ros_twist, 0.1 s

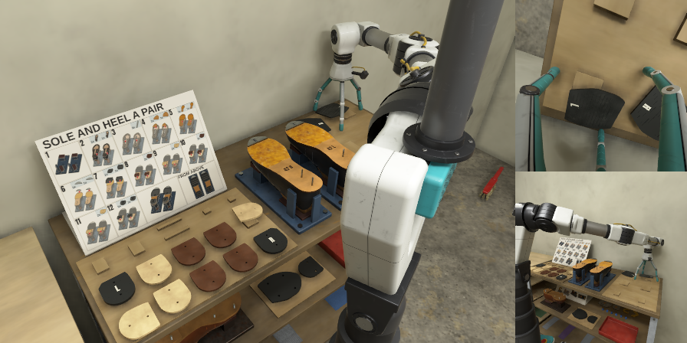R 410 -781 18, -6 0 -100, 52 85 -3, 175, tips 0 -96 200, 84 48 199, -84 48 200. Base. Camera -67 510 823, 42 -66 -62, -84 -54 0

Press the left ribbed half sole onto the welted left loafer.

twist: {linear: {x: -0.018, y: -0.004, z: 0.000}, angular: {x: 0.00, y: 0.00, z: 0.00}}
gripper: {position: 0.175}
thumb: {thumb_x: 0.000, thumb_y: 0.000, thumb_z: 0.000}
index: {index_x: 0.000, index_y: 0.000, index_z: 0.000}
middle: {middle_x: 0.000, middle_y: 0.000, middle_z: 0.000}
cmd_vel: {linear: {x: 0.000, y: 0.000}, angular: {z: 0.00}}
